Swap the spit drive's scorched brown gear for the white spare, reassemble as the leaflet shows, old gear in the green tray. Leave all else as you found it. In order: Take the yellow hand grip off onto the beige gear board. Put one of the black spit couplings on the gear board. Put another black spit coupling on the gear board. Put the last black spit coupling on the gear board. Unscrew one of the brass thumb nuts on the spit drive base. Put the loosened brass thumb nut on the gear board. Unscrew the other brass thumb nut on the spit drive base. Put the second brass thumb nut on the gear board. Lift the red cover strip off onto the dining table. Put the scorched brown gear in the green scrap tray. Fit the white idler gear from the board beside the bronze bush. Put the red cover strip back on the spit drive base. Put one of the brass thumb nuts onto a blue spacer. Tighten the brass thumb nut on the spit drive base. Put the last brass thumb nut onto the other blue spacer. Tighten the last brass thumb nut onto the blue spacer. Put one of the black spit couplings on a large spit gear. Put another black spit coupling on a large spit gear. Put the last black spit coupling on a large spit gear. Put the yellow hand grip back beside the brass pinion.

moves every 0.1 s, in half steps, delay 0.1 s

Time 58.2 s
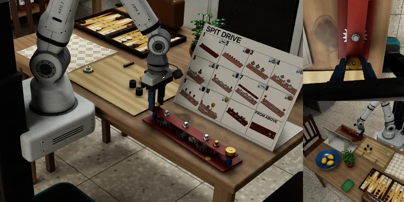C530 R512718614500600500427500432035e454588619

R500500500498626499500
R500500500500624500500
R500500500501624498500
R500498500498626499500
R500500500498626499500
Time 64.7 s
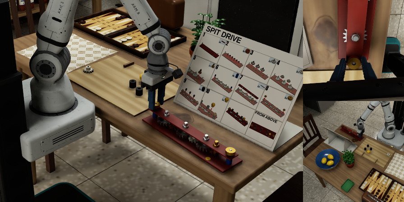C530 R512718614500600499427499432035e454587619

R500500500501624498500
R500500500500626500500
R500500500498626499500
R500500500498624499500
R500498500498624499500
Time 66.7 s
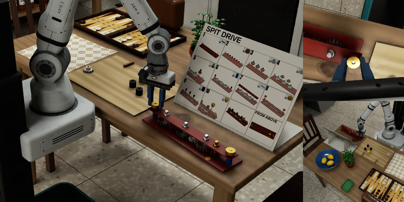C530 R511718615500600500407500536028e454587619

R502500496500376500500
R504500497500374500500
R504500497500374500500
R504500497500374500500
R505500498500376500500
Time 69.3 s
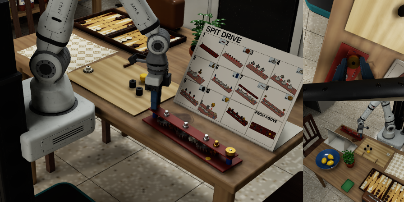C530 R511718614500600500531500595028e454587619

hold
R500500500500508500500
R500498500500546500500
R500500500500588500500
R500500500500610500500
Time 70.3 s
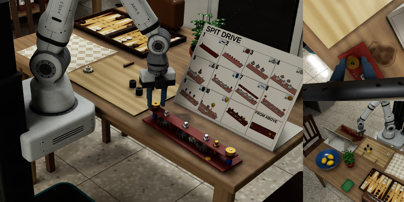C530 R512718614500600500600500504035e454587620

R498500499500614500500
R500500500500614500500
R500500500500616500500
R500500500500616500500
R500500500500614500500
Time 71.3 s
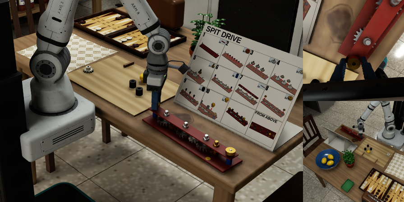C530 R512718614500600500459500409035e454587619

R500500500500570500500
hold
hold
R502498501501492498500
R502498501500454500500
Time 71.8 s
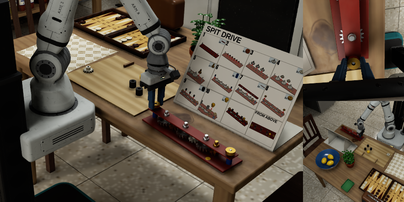C530 R511718614500600500426500433029e454587619

R502498501500410500500
R502498501500384500500
R502498501502380501500
R502496501502380501500
R502496501502380501500
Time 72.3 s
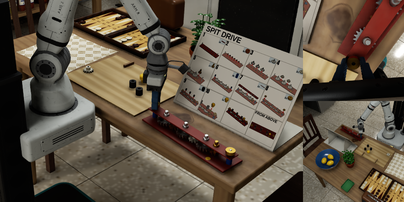C530 R512718614500600500500500400029e454587619

R502496501502380501500
R502496501502382501500
R501496498502382501500
R503494499502380501500
R503494499502380501500
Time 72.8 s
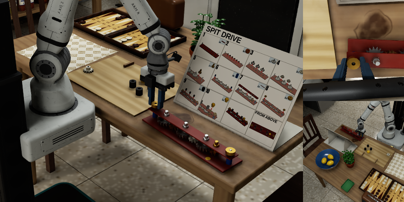C530 R511718615500600500587500450029e454587619

R503494499502380501500
R503494499500380500500
R503494499500380500500
R503494499500382500500
R503494499502390501500
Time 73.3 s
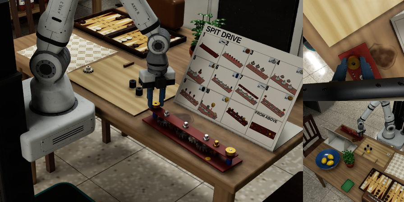C530 R511718615500600500591500542029e454587620

R503496499503428499500
R503498499501470498500
hold
hold
R503486499
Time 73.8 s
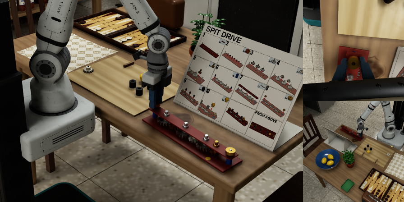C530 R511717614500600500557500582029e453587619

R503474499
R503468499
R502472501
R500482500
hold
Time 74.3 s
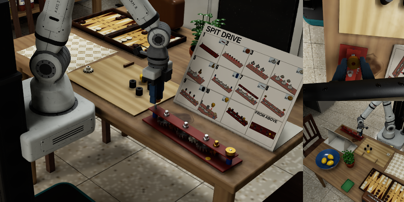C530 R512712614500600500557500582029e449586620

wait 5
R500500500
hold
hold
R500506518500534500500
R499512536500568500500
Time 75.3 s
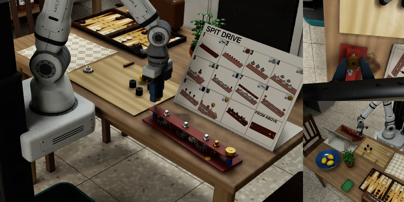C530 R512711615500600500564500577029e448586620

R499516549500592500500
R497514553500600500500
R496514554500606500500
R498516555500606500500
R498518555500606500500
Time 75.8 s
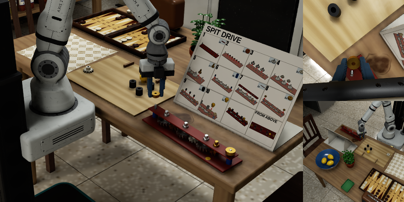C530 R511715627500600500600500510029e451586623

R498518555500606500500
R496518554500608500500
R497522553500604500500
R497528544501588498500
R498532533501566498500
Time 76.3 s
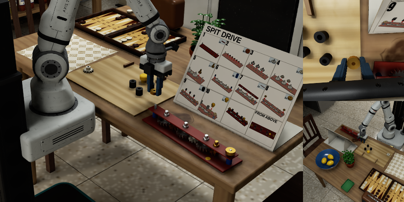C530 R511721641500600500568500427029e456588628

R497530519500536500500
R499526506500514500500
R500518500
R500512500
hold
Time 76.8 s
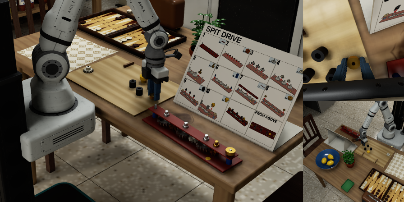C530 R510727644500600500549500413029e462591632

hold
R500504500500500500514
R500504500500500500511
hold
hold
hold
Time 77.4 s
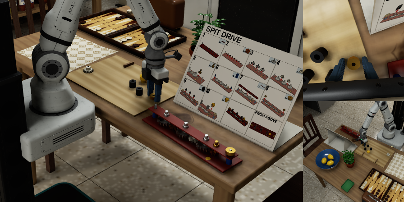C530 R510728644500600500549500413040e463591632

hold
R500498500
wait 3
R500482500
R503464495500504500504
R518450469500534500500
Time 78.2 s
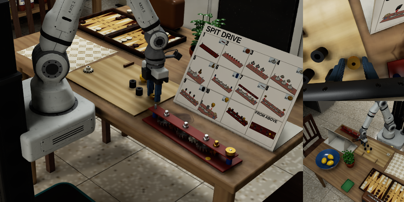C530 R510727644500600500549500413040e462591632

R536450440500568500500
R550460418500594500500
R555472409500606500500
R557484404498612499500
R558490402497614501500
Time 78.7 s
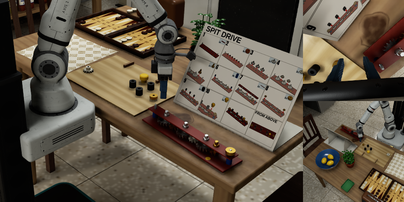C530 R519716630500600501491501400044e458589624

R558492402497614501500
R559494400498612499500
R558496402498612499500
R558496402498614499500
R560496403498614499500
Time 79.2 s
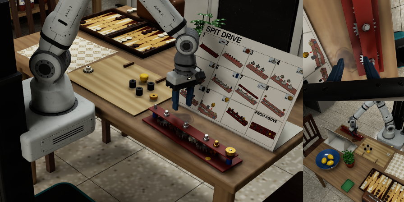C530 R534713604500600501411500454044e467593615

R558496402498612499500
R557496404498612499500
R557496404498612499500
R557496404496612498500
R558496402496614498500
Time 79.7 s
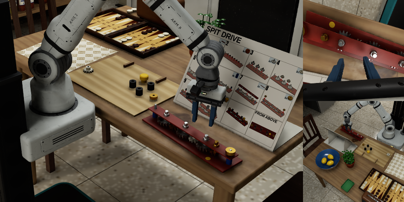C530 R549712580500600501414499550044e478601603

R558498402498614499500
R556500405498610499500
R548504421498592499500
R534504443498568499500
R518504469498538499500
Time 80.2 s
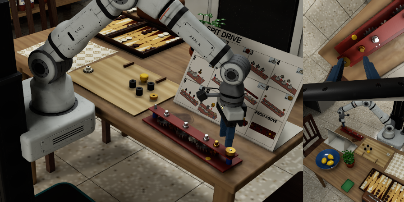C530 R565712554500600500497500600044e490615590

hold
hold
hold
R501516503500498500497
R501532503
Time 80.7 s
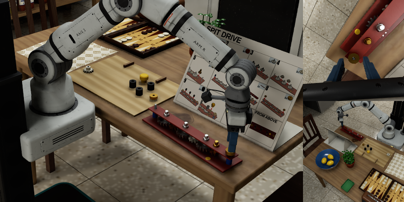C530 R566712552500600500508500600044e491616589

R501536503500500500507
R500528500500500500500
R500514500
R500506500
R500500500
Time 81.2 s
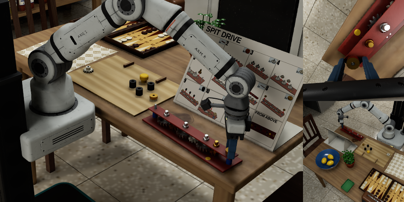C530 R566719552500600500507500600041e493618588

R499500502500500500478
R500500500
hold
hold
hold
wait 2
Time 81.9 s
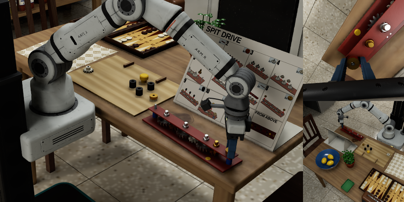C530 R566719552500600500507500600029e493618588

hold
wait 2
R499500502500452500500
R499500502500402500500
R499500502502378501500
R499500502502376501500
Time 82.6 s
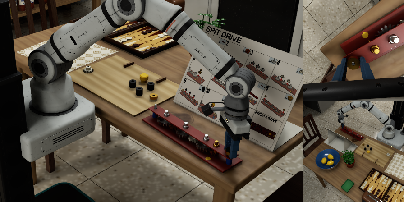C530 R566719552500600499455501590029e493618588

R499500502502376501500
R499500502502376501500
R499500502501376503500
R499500502501376503500
R499500502501378503500
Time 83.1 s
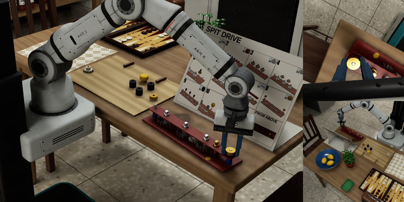C530 R566719552501600499401501512029e492618588

R499500502503378504500
R499500502501376503500
R499500502501376503500
R502500501501376503500
R501500503501378503500
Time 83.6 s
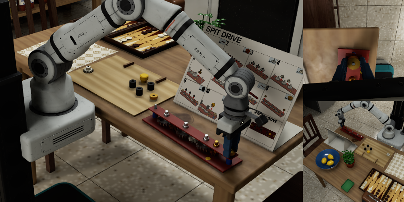C530 R566719552500600500453500412028e493618588

R501500503500378500500
R501500503500376500500
R501500503502376501500
R501500503502376501500
R501500503502376501500
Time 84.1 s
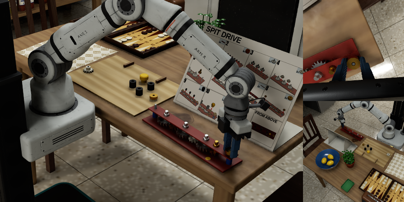C530 R566719552500600500556500417028e493618588

R501500503502376501500
R501500503502378501500
R501500503502378501500
R501500503501376503500
R501500503501376503500
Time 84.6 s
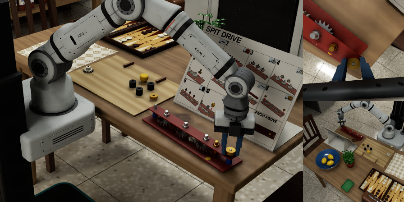C530 R566719552501600500599499512028e492618588

R501500503501376503500
R501500503501384503500
R499500502502426501500
R499500502500470500500
hold
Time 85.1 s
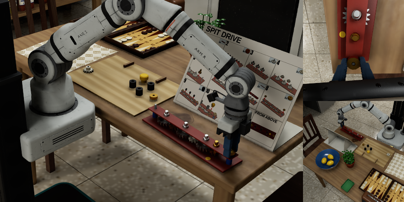C530 R566719552500600500563500578028e492618588

hold
R499500502502502501514
R499500502500502500506
R499500502500500500500
R502500501500500500500
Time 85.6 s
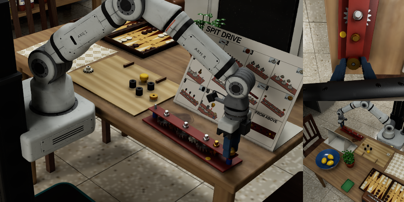C530 R566719552500600500563500578038e493618588

hold
R500500500
R498498499500508500500
R500498500500550500500
R500500500500594500500
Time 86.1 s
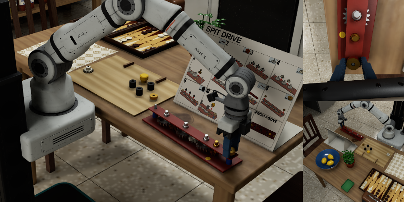C530 R566719552500600500567500574034e493618588

R500500500498620499500
R500500500498624499500
R500500500498626499500
R500500500500626500500
R500500500500624500500
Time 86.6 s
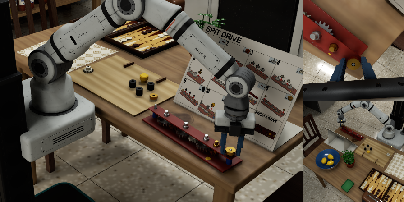C530 R566719552500600500598500479034e493618588

R500500500500624500500
R500500500498624499500
R500500500498626499500
R500498500500626500500
R500500500500626500500
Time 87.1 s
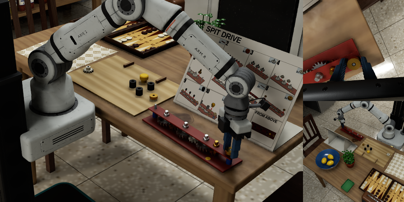C530 R566719552500600500525500403034e493618588

R500500500500624500500
R499500502498624499500
R500498500498624499500
R500500500498626499500
R500500500500626500500
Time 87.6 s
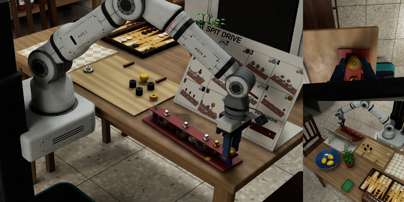C530 R566719552500600500418500443034e493618588

R500500500500624500500
R500500500498624499500
R498500499498626499500
R500500500498626499500
R500498500498624499500
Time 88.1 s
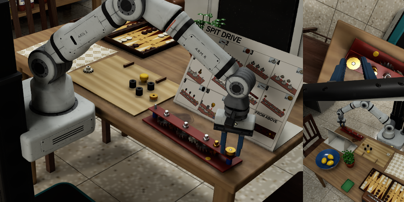C530 R566719552500600500413500549034e493618588

R500500500498624499500
R500500500499624497500
R500500500499626497500
R500498500500618500484
R500498500500576500500
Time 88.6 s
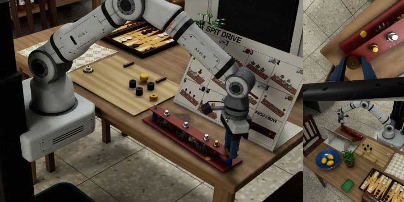C530 R566719552500600500493500600034e493618588

R500500500500530500500
hold
R499500502500492500500
R499500502500450500500
R499500502500404500500
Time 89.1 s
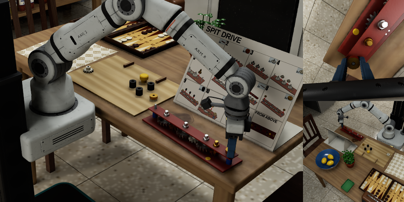C530 R566719552500600500512500599028e493618588

R499500502502380501500
R499500502502374501500
R499500502502374501500
R499500502502374501500
R499500502501374503500
